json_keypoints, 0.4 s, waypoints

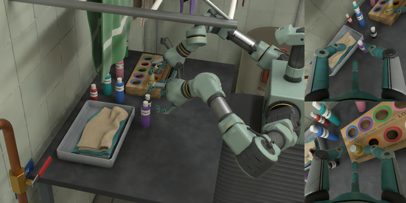R 557 -7 91, 62 9 -78, -64 -51 -57, 50, tips 0 -33 147, 28 16 146, -29 17 147. L 492 265 171, 74 -36 -57, -43 -90 0, 54, tips 0 35 147, 30 -17 146, -30 -18 147. Base. Camera 225 1485 1027, 19 -80 -57, -97 -25 3
{"right": {"points": [482.6, -17.1, 184.9, 579.4, 11.2, 111.1, 534.7, -24.6, 71.5], "thumb": [0.0, -32.7, 146.6], "index": [28.2, 16.3, 146.4], "middle": [-28.7, 16.6, 146.7]}, "left": {"points": [403.5, 307.7, 239.1, 476.1, 231.6, 170.6, 508.3, 298.2, 170.6], "thumb": [0.0, 35.0, 147.1], "index": [30.5, -17.4, 146.3], "middle": [-30.1, -17.8, 147.0]}, "base": [0.0, 0.0, 0.000]}

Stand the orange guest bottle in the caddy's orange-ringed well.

{"right": {"points": [465.9, -39.7, 188.8, 569.3, -11.9, 124.5, 529.1, -49.6, 81.5], "thumb": [0.0, -33.7, 146.7], "index": [28.8, 16.8, 146.4], "middle": [-28.8, 16.8, 146.7]}, "left": {"points": [403.6, 307.5, 239.0, 476.2, 231.3, 170.5, 508.5, 298.1, 170.5], "thumb": [0.0, 34.3, 147.1], "index": [30.6, -17.4, 146.3], "middle": [-29.6, -17.8, 146.9]}, "base": [-0.1, 0.1, 0.000]}
